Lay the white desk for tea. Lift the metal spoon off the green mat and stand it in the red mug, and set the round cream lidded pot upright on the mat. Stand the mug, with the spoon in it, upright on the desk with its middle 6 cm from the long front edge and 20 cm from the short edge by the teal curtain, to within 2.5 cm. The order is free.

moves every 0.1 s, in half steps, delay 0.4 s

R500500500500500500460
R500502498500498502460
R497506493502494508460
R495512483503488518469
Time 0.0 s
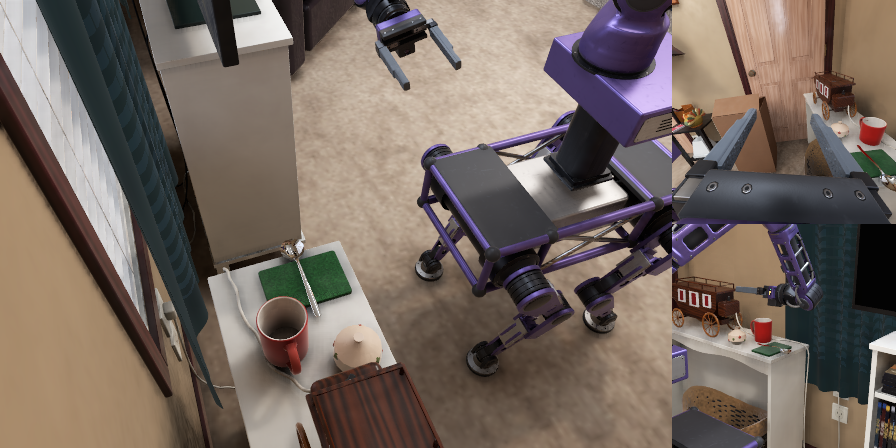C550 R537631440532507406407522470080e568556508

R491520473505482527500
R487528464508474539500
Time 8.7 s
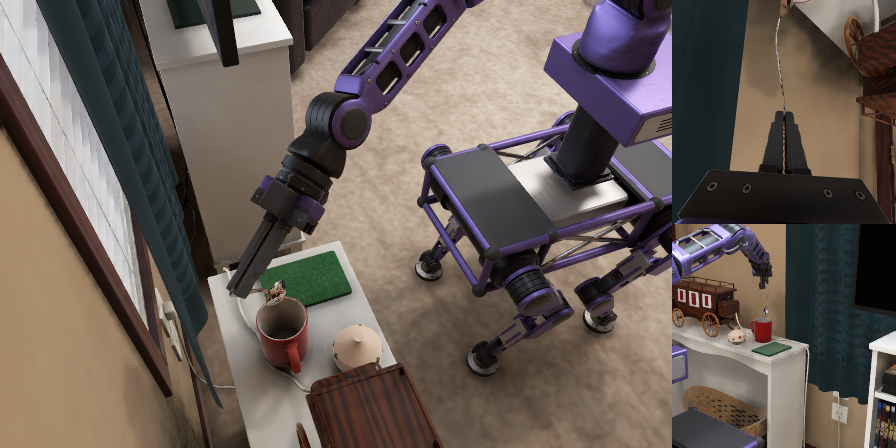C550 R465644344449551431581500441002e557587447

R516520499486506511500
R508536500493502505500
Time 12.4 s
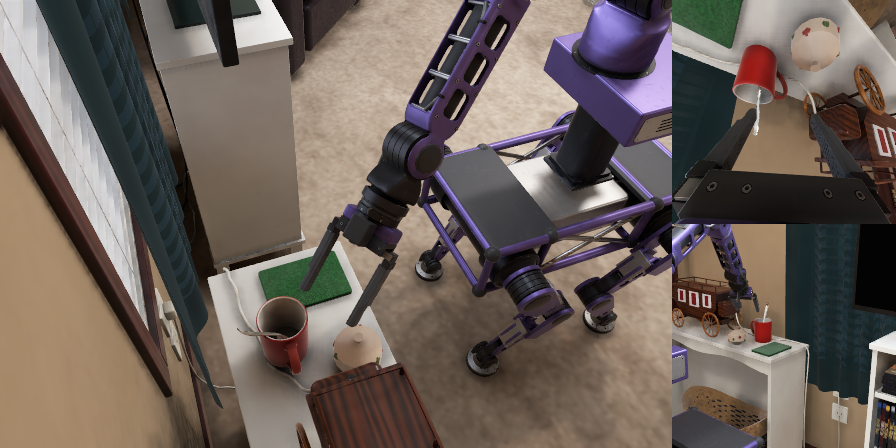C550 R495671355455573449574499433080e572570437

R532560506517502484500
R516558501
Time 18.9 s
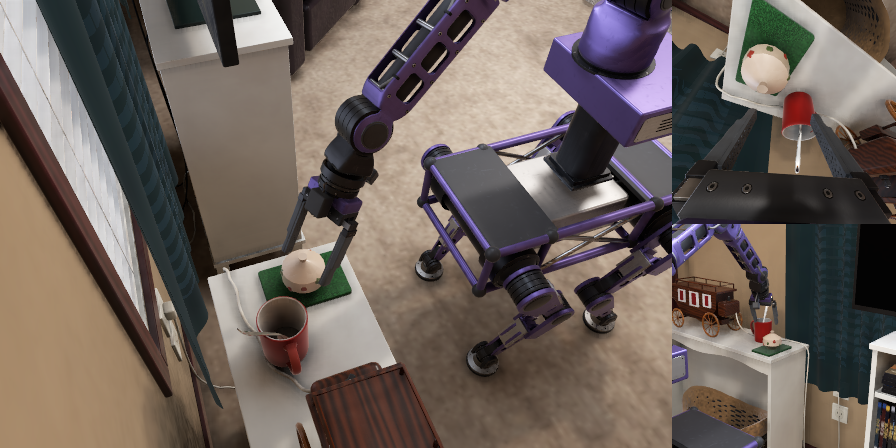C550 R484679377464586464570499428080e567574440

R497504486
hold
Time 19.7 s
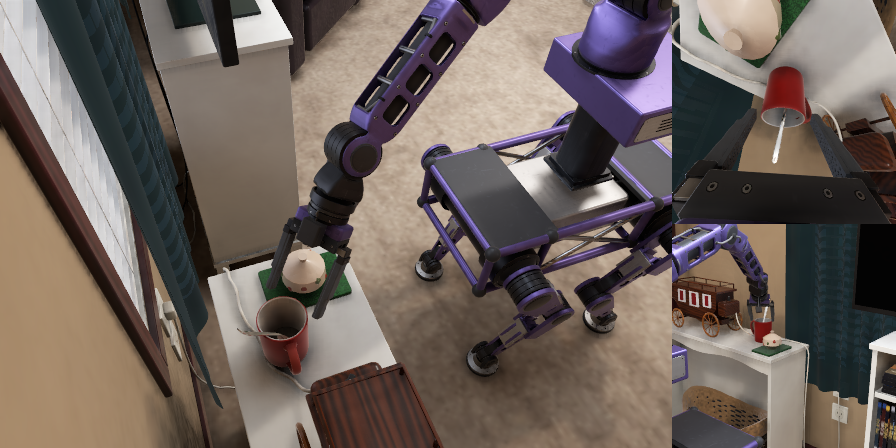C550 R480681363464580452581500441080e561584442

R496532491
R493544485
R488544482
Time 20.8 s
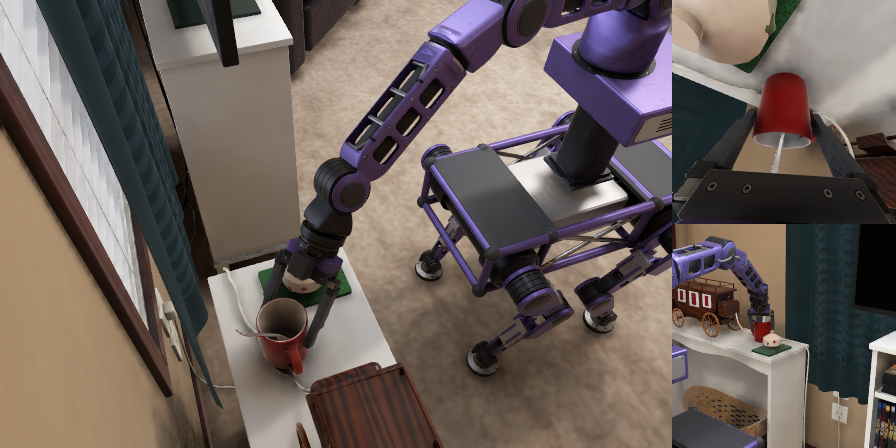C550 R476693357465580452581500441080e560602436

R500500500500500500460
R500500500500500500490
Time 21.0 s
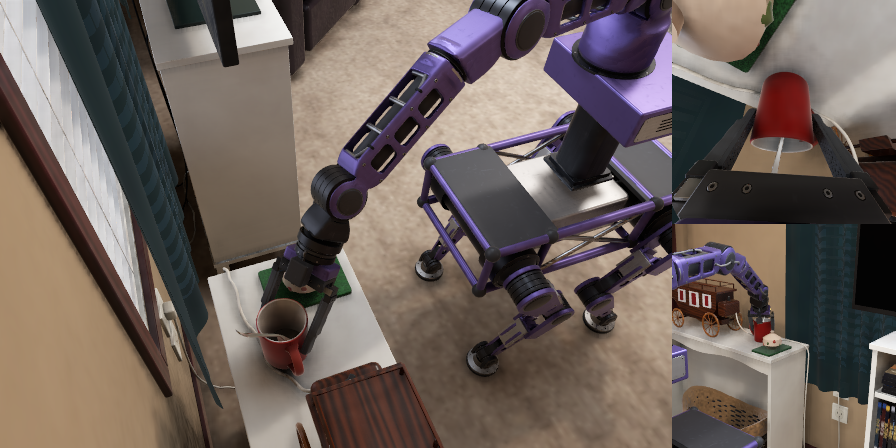C550 R475694355465580452581500441080e560605435

R500500500500500500490
R500498500500500500490
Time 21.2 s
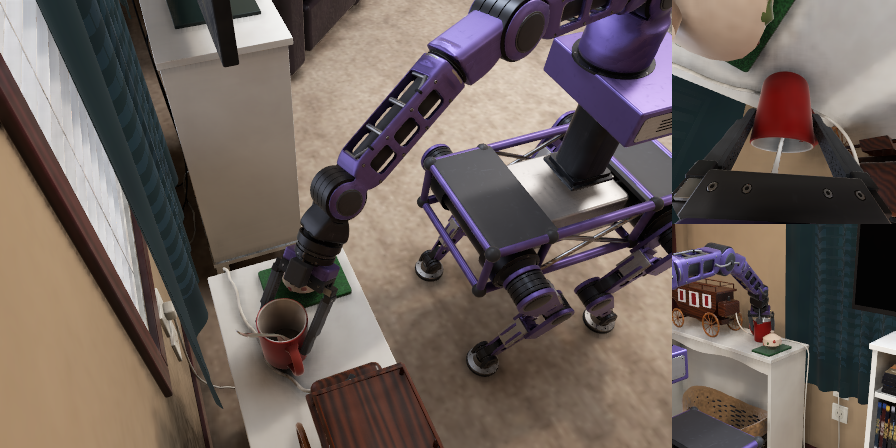C550 R475694355465580452581500441080e560605435

R502488500
R504474501
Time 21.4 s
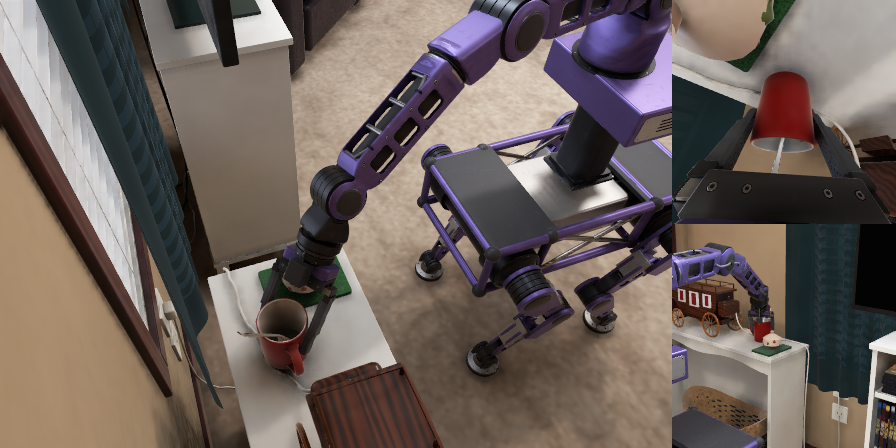C550 R475694355465580452581500441078e560605435

R504464501
R502464502
R502478500
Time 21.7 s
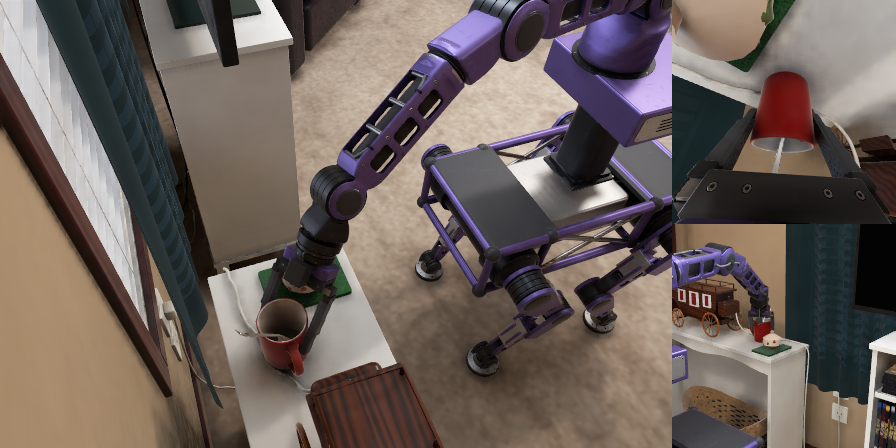C550 R475694355465580452581500441078e560605435

hold
hold
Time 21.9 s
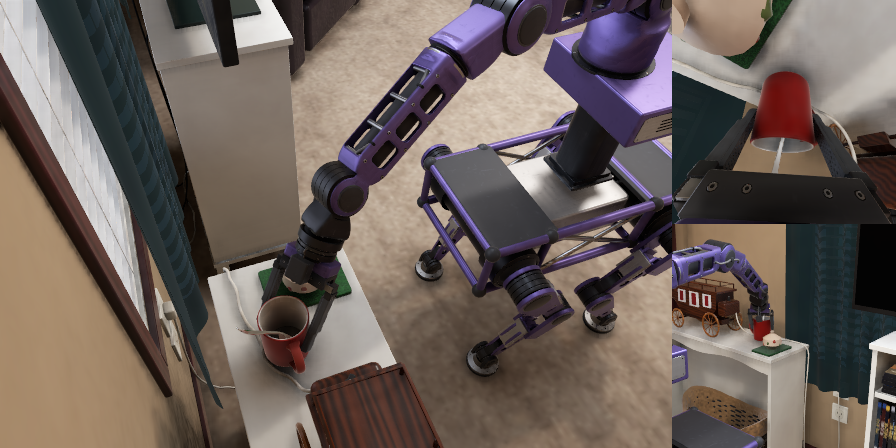C550 R476691356465580452581500441078e560603435

hold
R513498506
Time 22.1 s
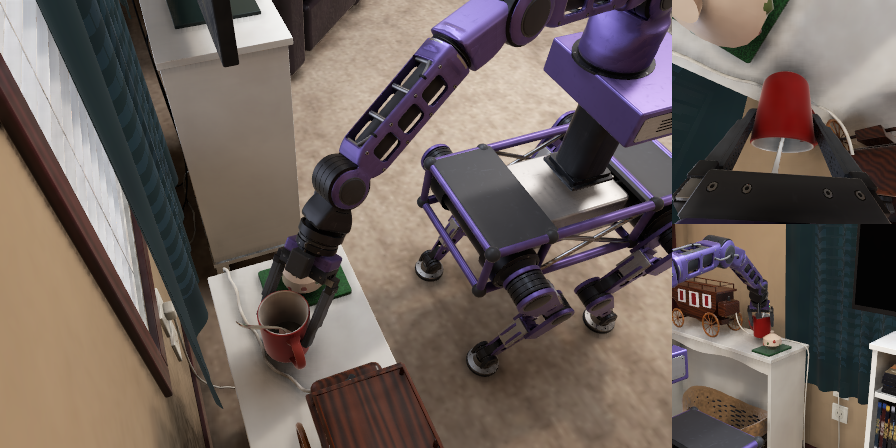C550 R476688356465580452581500441078e560600436

R529498511
R550496517
R567498522
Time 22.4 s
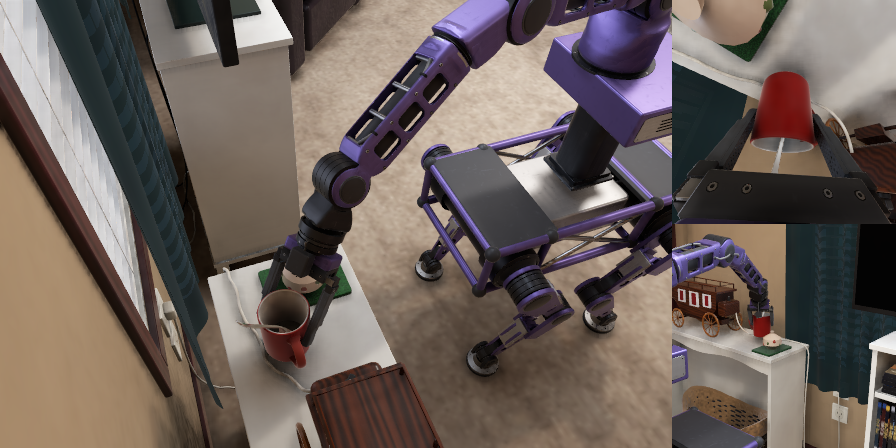C550 R476688356465580452581500441078e561599436

R576498524
R576502524
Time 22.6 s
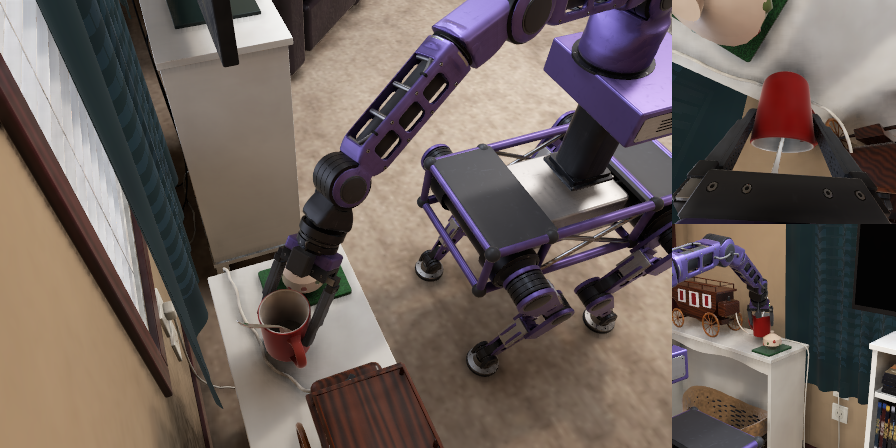C550 R477688356465580452581500441078e561597436

R559514519
R539526511
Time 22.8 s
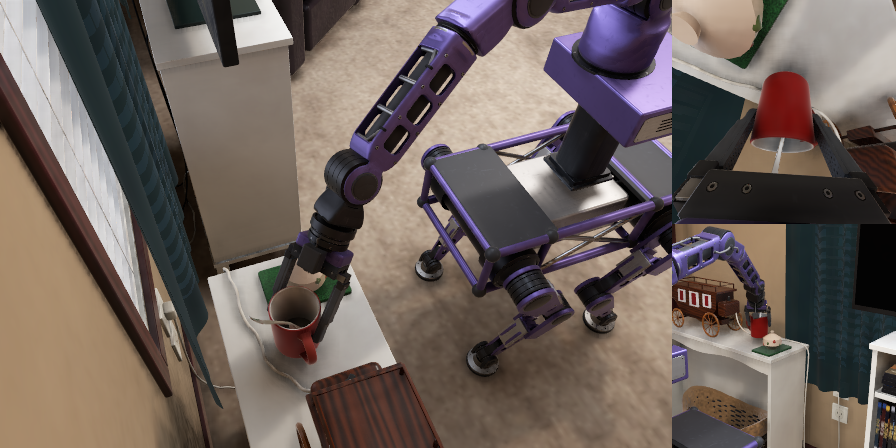C550 R482688358464580452580500441078e561591437

R520530506
R507522503
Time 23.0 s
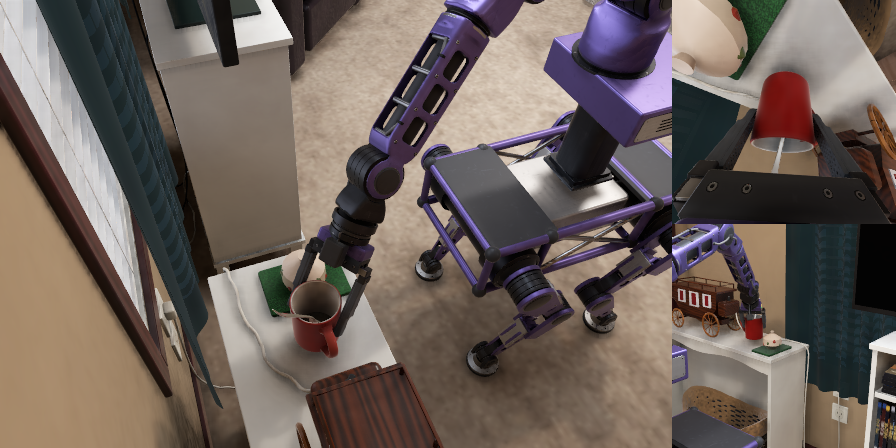C550 R490688360464580452580500441078e563583439

R500512502
hold
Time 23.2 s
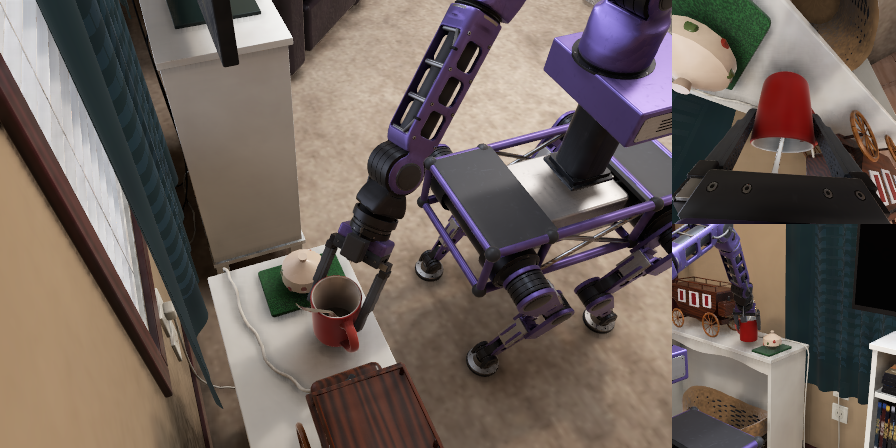C550 R497689362464580452580500441078e564579440

hold
R500500500500500500514
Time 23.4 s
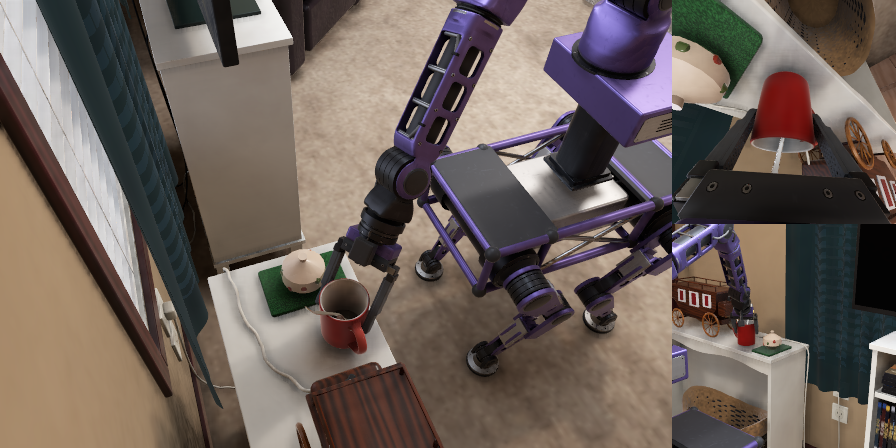C550 R499693363464580452580500441078e563580440

hold
R502500502
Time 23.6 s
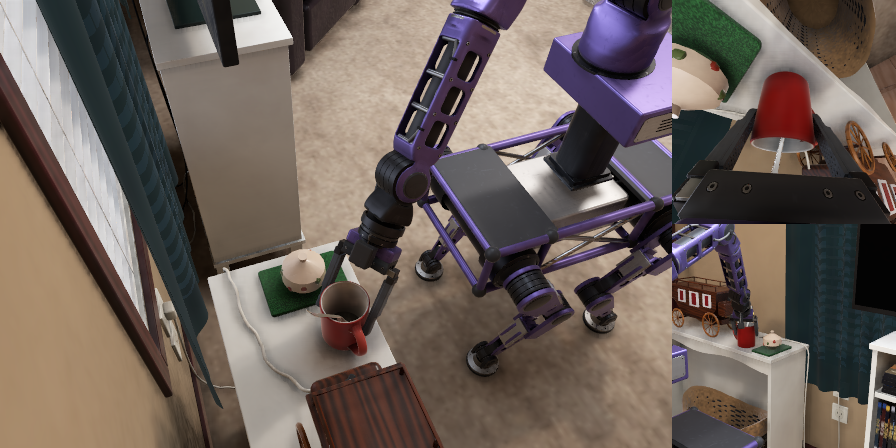C550 R499695363465580452580500441078e563581440

R508494509
R514484518
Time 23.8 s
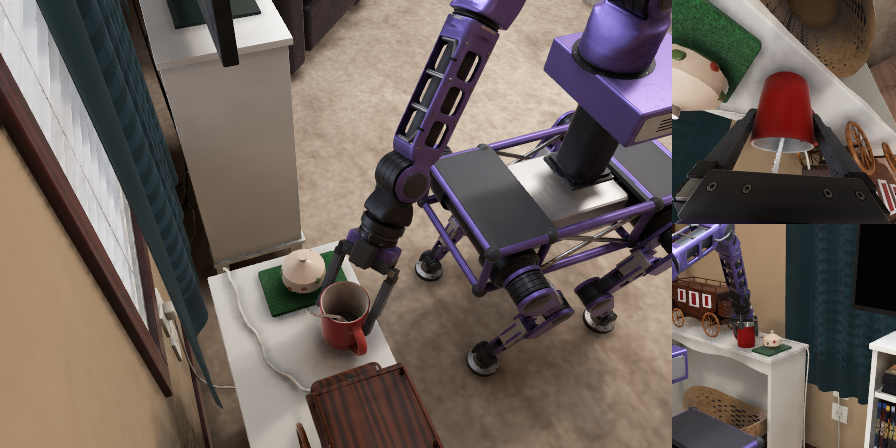C550 R499695363465580452580500441078e563581441

R522468528
R527452535
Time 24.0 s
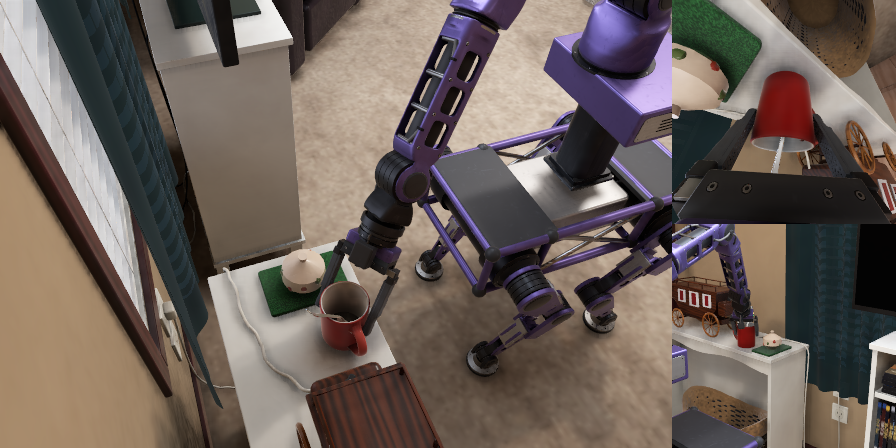C550 R499694363464580452580500441080e563581441

R528430541
R530420541
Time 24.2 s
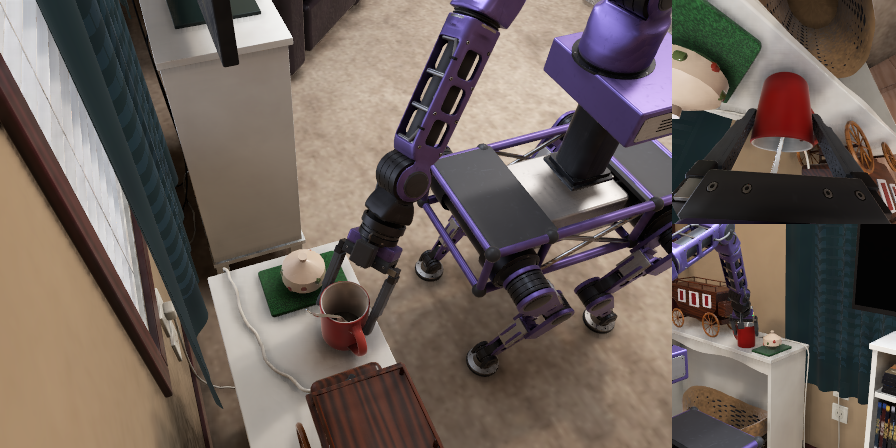C550 R500694364464580452580500441080e563580441

R530414541
R530420537
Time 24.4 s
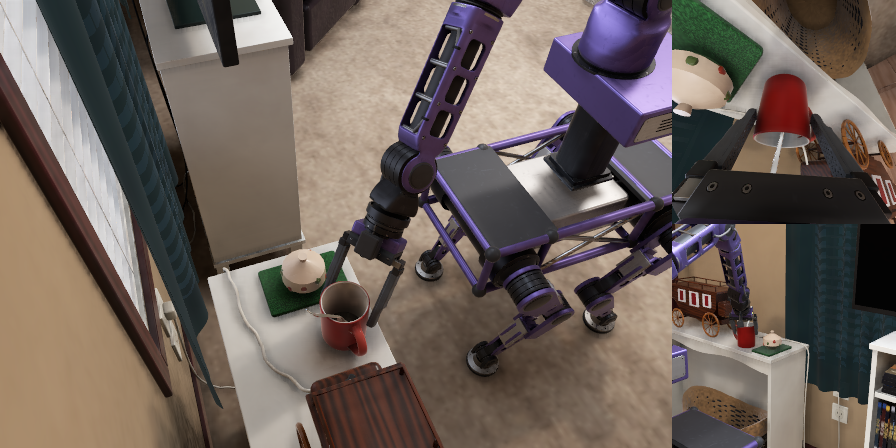C550 R502691367464580452580500441080e564576444

R522436528
R514458520
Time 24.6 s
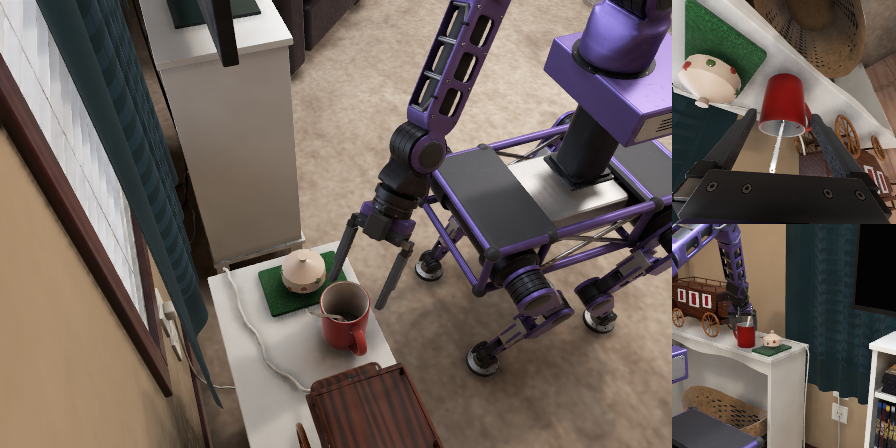C550 R505684371464580451580500441080e566568448

R508482509
hold
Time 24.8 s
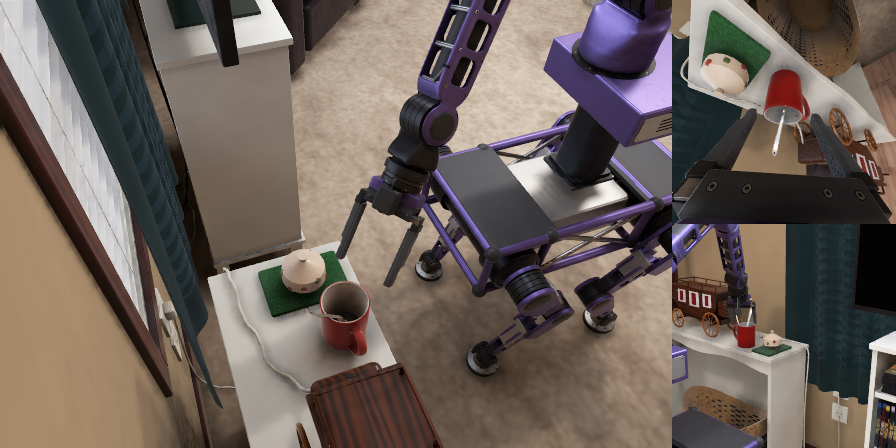C550 R508675376464580452580500441080e570560452

hold
hold
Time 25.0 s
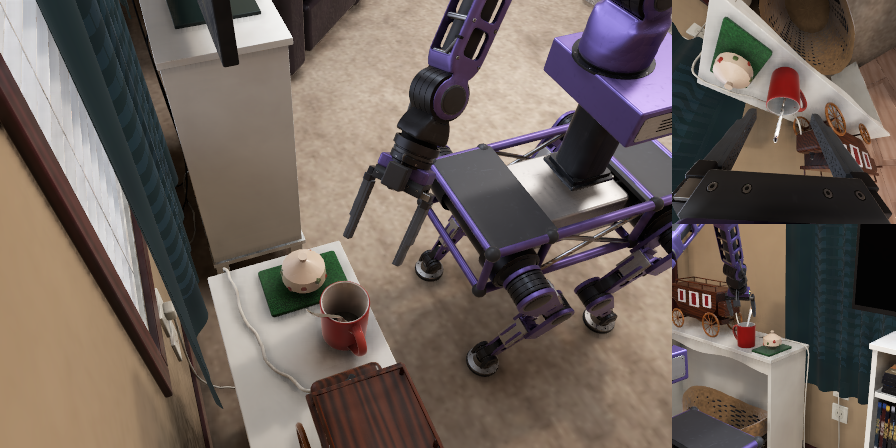C550 R511667379464580452580500441080e573553456

hold
hold
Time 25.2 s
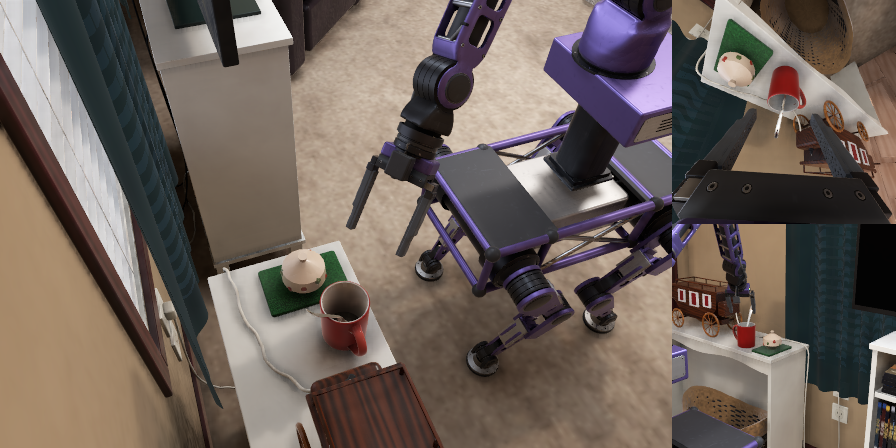C550 R512665380464580452580500441080e575551457

hold
hold
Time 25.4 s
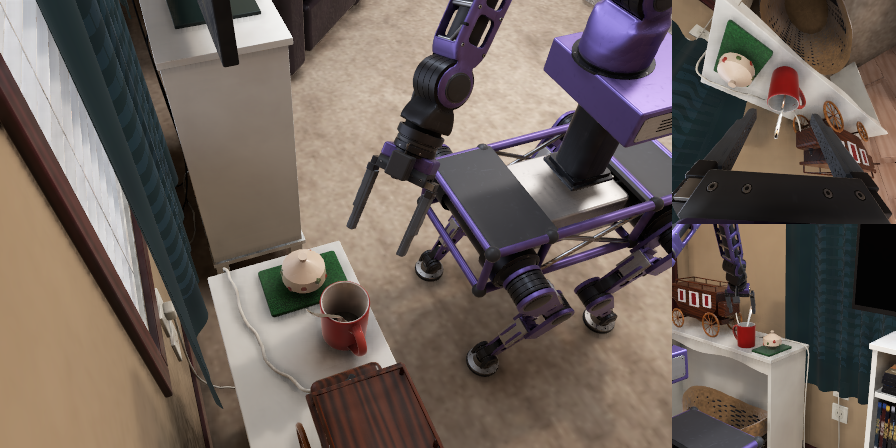C550 R512665380464580452580500441080e575551458

hold
hold
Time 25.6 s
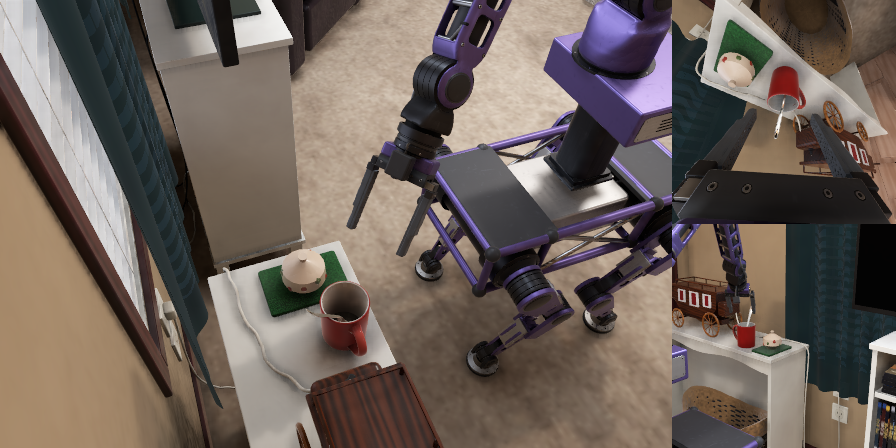C550 R512665380464580452580500441080e575551457

hold
hold
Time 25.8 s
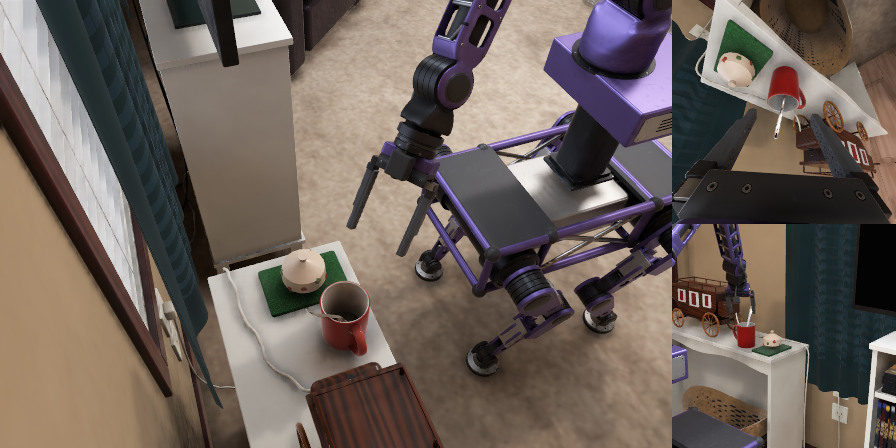C550 R512665380465580452580500441080e575551457

hold
hold
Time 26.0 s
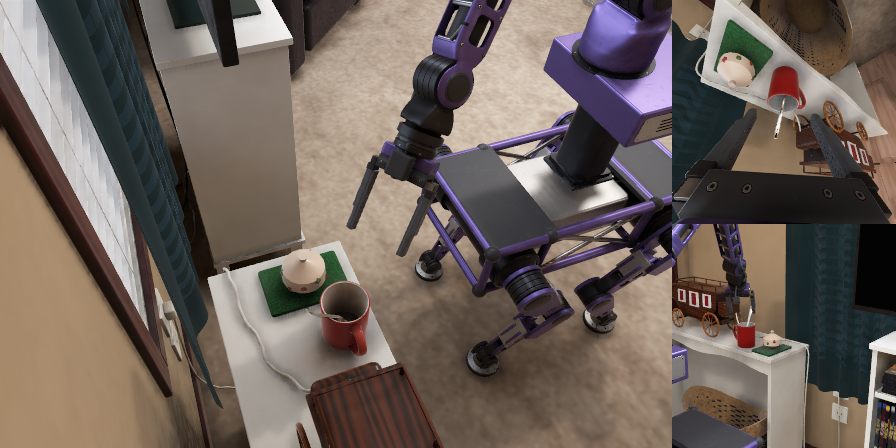C550 R512665380465580452580500441080e575551457

done
